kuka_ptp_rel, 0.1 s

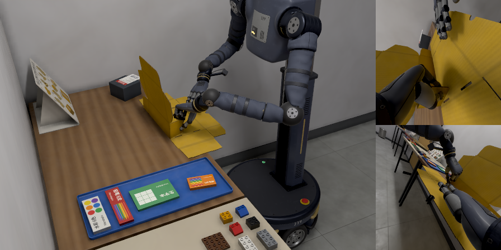R joints -17 35 -23 121 50 -35 -26, 353 -93 793, 18 33 -93, 63 69 36, 29, tips 56 104 74, 27 144 96, 4 153 102, -18 145 97, -40 123 85. L joints 21 25 -37 101 46 -52 -57, 534 60 830, 51 -3 -86, -11 99 -9, 0, tips 13 -32 121, 18 -44 123, 6 -46 61, -11 -43 56, -22 -42 51. Torso joints 725. Base. Camera 1060 1442 1733, -32 -79 -52, -91 40 -5

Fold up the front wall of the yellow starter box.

R: PTP_REL {A1 -3.63, A2 -1.29, A3 -0.65, A4 0.58, A5 -1.22, A6 2.21, A7 -0.60}
R: GRIP(29.3)
L: PTP_REL {A1 -0.03, A2 0.01, A3 0.00, A4 -0.07, A5 0.04, A6 0.08, A7 -0.08}
